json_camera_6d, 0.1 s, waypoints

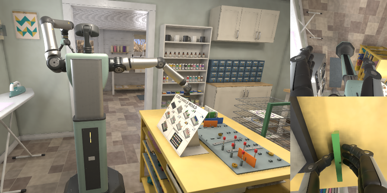R 383 146 1652, -3 96 27, -98 2 -18, 18, tips 0 -19 145, 23 18 146, 0 17 147, -23 18 146. L -778 -420 1712, -3 96 26, 97 -4 24, 126, tips 0 76 145, 23 -74 147, 0 -74 147, -23 -74 147. Base. Camera 1432, 3 -96 -26
{"right": {"position": [0.383, 0.146, 1.652], "rotation": [0.176, 0.266, -0.948, -0.984, 0.019, -0.177], "gripper": 0.018, "thumb": [0.000, -0.019, 0.145], "index": [0.023, 0.018, 0.146], "middle": [0.000, 0.017, 0.147], "ring": [-0.023, 0.018, 0.146]}, "left": {"position": [-0.778, -0.420, 1.712], "rotation": [-0.244, -0.263, 0.933, 0.969, -0.037, 0.243], "gripper": 0.126, "thumb": [0.000, 0.076, 0.145], "index": [0.023, -0.074, 0.147], "middle": [0.000, -0.074, 0.147], "ring": [-0.023, -0.074, 0.147]}, "base": [0.000, 0.000, 0.000]}

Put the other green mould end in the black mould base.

{"right": {"position": [0.383, 0.146, 1.652], "rotation": [0.176, 0.266, -0.948, -0.984, 0.019, -0.177], "gripper": 0.004, "thumb": [0.000, -0.011, 0.145], "index": [0.023, 0.012, 0.146], "middle": [0.000, 0.009, 0.147], "ring": [-0.023, 0.012, 0.146]}, "left": {"position": [-0.779, -0.419, 1.712], "rotation": [-0.244, -0.264, 0.933, 0.969, -0.038, 0.243], "gripper": 0.126, "thumb": [0.000, 0.076, 0.145], "index": [0.023, -0.074, 0.147], "middle": [0.000, -0.074, 0.147], "ring": [-0.023, -0.074, 0.147]}, "base": [0.000, 0.000, 0.000]}
